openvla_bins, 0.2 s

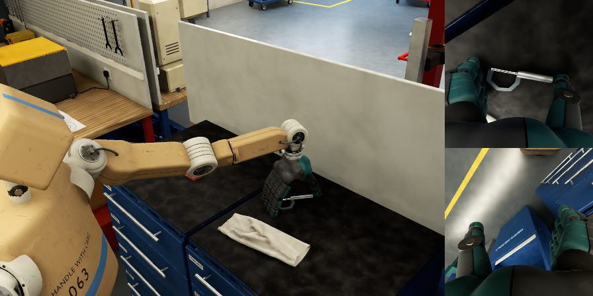R 234 539 816, 7 86 51, 7 -52 85, 156, tips 0 -96 181, 43 93 184, 14 93 184, -14 93 184, -43 93 184. L 253 177 1564, 8 85 52, 95 -22 21, 156, tips 0 96 180, 43 -93 184, 14 -93 184, -14 -93 184, -43 -93 184. Camera 1001, -7 -85 -52

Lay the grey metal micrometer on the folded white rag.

128 128 128 128 128 128 255 128 128 128 128 128 128 128 128 128 128 128 128 128 128 128 128 127 130 128 128 128 245 128 122 128 128 134 128 128 134 128 128 134 128 128 135 128
